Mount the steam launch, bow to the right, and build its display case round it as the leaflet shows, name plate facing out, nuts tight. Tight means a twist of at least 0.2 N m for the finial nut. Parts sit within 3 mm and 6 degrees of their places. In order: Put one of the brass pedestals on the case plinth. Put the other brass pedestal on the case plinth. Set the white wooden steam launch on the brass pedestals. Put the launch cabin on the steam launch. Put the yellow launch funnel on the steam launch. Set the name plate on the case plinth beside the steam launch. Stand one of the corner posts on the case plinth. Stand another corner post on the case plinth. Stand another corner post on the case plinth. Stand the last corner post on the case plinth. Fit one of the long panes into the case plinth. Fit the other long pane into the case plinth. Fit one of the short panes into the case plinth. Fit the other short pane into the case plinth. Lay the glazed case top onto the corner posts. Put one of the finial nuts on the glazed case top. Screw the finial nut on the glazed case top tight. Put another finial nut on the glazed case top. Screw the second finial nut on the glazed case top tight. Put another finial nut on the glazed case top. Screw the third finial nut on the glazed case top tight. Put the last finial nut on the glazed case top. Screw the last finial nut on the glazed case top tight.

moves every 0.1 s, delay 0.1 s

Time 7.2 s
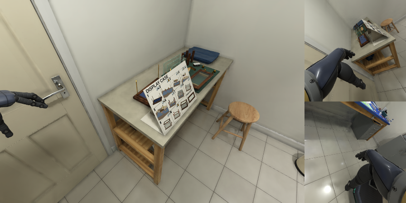C543 R657689245500600500503500400096t515488623i521606624m504606625r487607622l472604602e586630239 L399583319511598518450521416096t515512623i521394624m504394625r487393622l472396602e379596237 E501543

R500478499e501479500 L500478499e499478501
R500480500e501479500 L500480498e500480500
R500480499e501479500 L500480498e500480500
R500479499e500479500 L500479499e500479500
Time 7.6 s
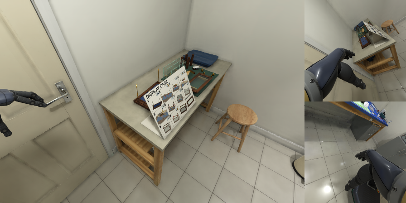C543 R658688245500600500503500400096t515488623i521606624m504606625r487607622l472604602e587630238 L399582319511598518450521416096t515512623i521394624m504394625r487393622l472396602e379595237 E501543

R500478499e500479501 L500478499e499478501
R499480499e500479501 L500479499e500479500
R499480499e501479500 L500480499e500480500
R500479499e501479500 L500479498e500479500
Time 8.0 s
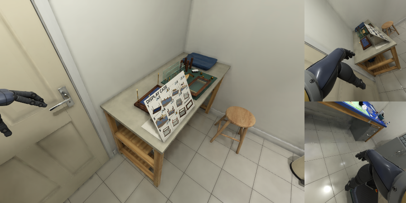C543 R657689245500600500503500400096t515488623i521606624m504606625r487607622l472604602e586629239 L399582319511598518450521416096t515512623i521394624m504394625r487393622l472396602e379594237 E501543

R501478499e501479501 L500478498e500479501
R500479499e501479501 L500478498e500479501
R500480499e501479500 L500479499e500479500
R500480499e501479500 L500480499e500479500
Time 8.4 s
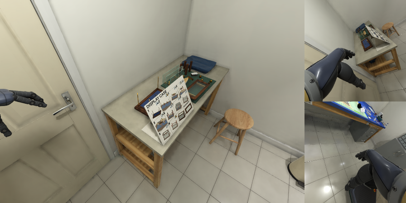C543 R657688245500600500503500400096t515488623i521606624m504606625r487607622l472604602e586630238 L399582319511598518450521416096t515512623i521394624m504394625r487393622l472396602e379595237 E501543

R500479499e501479500 L500479499e500479500
R500479499e500479501 L500479498e500479500
R500478499e500479501 L500478498e500478500
R499478499e500479500 L500478499e499478501
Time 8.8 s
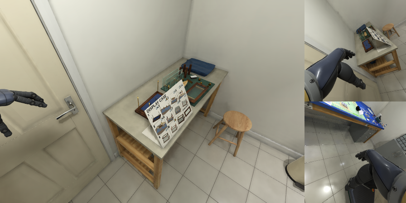C543 R658689245500600500503500400096t515488623i521606624m504606625r487607622l472604602e587629238 L399582319511598518450521416096t515512623i521394624m504394625r487393622l472396602e379594237 E501543

R500480499e501479500 L500479499e500479501
R500482499e501479501 L500482499e501481500
R500485499e501479501 L500485498e502483498
R500490499e501485501 L500489498e501488499
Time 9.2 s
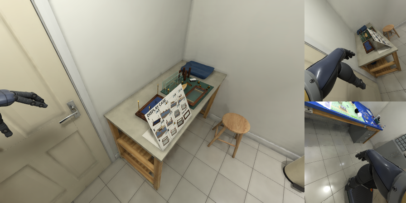C543 R657689245500600500503500400096t515488623i521606624m504606625r487607622l472604602e587630239 L399583319511598518450521416096t515512623i521394624m504394625r487393622l472396602e379595237 E501543

R500494499e501493500 L500494498
Re501499500
R500499499 L500499499
hold
hold
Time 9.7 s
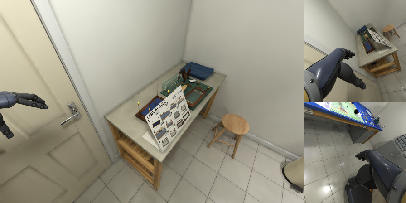C543 R657690245500600500503500400096t515488623i521606624m504606625r487607622l472604602e587629239 L399584319511598518450521416096t515512623i521394624m504394625r487393622l472396602e380595237 E501543

hold
B501499501
B502495505
B505489511
B508484517
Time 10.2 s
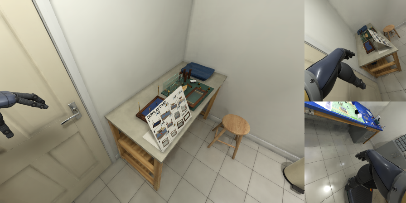C543 R658690245501600500503500400096t515488623i521606624m504606625r487607622l472604602e587629238 L399584319511598518450521416096t515512623i521394624m504394625r487393622l472396602e380595237 E501543

B510478522
B513473527
B516468532
B518464536
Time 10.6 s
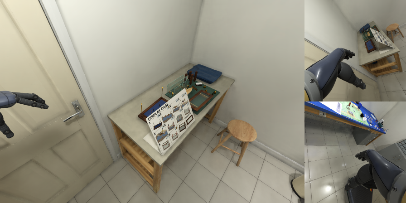C543 R658690245500600500503500400096t515488623i521606624m504606625r487607622l472604602e586629237 L399584319511598518450521416096t515512623i521394624m504394625r487393622l472396602e378595238 E501543

B520460541
B523456546
B525452550
B526448553
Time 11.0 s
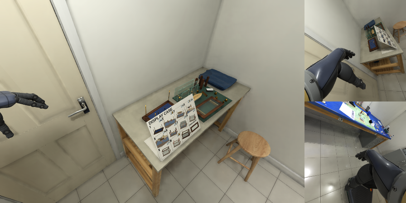C543 R658690245500600500503500400096t515488623i521606624m504606625r487607622l472604602e585629236 L399584319511598518450521416096t515512623i521394624m504394625r487393622l472396602e378595239 E501543

B528445556
B530443558
B531441561
R500500501 B532440563
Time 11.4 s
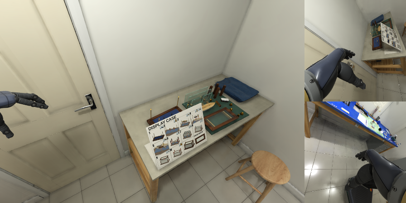C543 R657690245500600500503500400096t515488623i521606624m504606625r487607622l472604602e583629236 L399584319511598518450521416096t515512623i521394624m504394625r487393622l472396602e376595239 E501543

B533438564
B533437564
B533437565
B533438565
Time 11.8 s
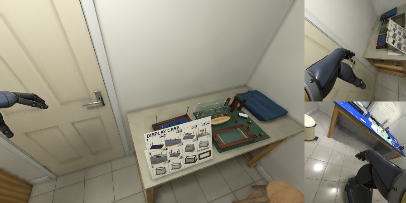C543 R657690245500600500503500400096t515488623i521606624m504606625r487607622l472604602e587629239 L399584319511598518450521416096t515512623i521394624m504394625r487393622l472396602e380595237 E501543

B533438565
B532439563
B531440561
B530442559
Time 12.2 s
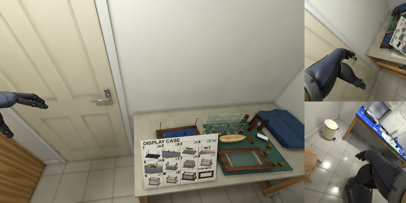C543 R657690245500600500503500400096t515488623i521606624m504606625r487607622l472604602e583629235 L399584319511598518450521416096t515512623i521394624m504394625r487393622l472396602e376595238 E501543

B529445557
B528448554
B526451551
B523454547
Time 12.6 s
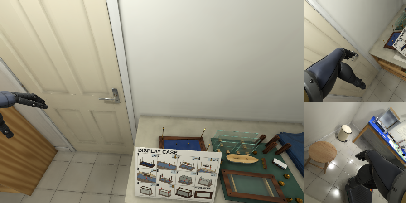C543 R657691245500600500503500400096t515488623i521606624m504606625r487607622l472604602e583629236 L399584319511598518450521416096t515512623i521394624m504394625r487393622l472396602e376595238 E501543

B521458543
B519463539
B516467534
B513472528
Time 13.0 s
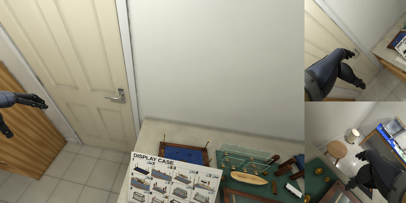C543 R657691245500600500503500400096t515488623i521606624m504606625r487607622l472604602e584629236 L399584319511598518450521416096t515512623i521394624m504394625r487393622l472396602e377595237 E501543

B511477523
B509482518
B506487513
B503493507
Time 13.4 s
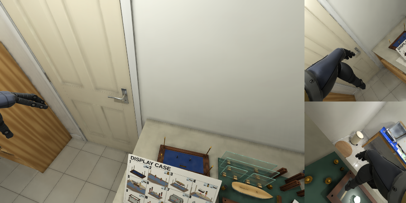C543 R657690245500600500503500400096t515488623i521606624m504606625r487607622l472604602e586629238 L399584319511598518450521416096t515512623i521394624m504394625r487393622l472396602e379595236 E501543

hold
hold
hold
hold
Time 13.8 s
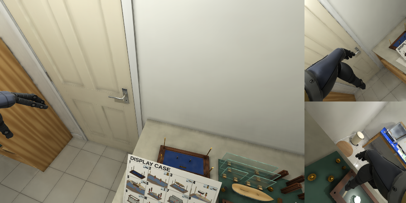C543 R657690245500600500503500400096t515488623i521606624m504606625r487607622l472604602e587629239 L399584319511598518450521416096t515512623i521394624m504394625r487393622l472396602e380595237 E501543

hold
hold
hold
hold
